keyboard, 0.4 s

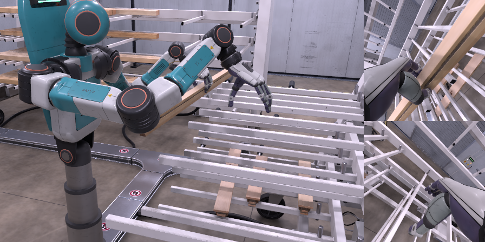R 210 342 1037, 0 100 0, 95 0 -31, 93, tips 15 -10 122, 21 103 119, 4 105 123, -13 105 119, -28 101 98. L 100 465 1636, 17 95 27, -90 4 43, 25, tips 14 -28 122, 22 -68 122, 4 -68 123, -12 -68 120, -27 -72 108. Camera 1008, 0 36 93, 100 -1 0

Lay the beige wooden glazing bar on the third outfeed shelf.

L> d72 f14 s19 x15
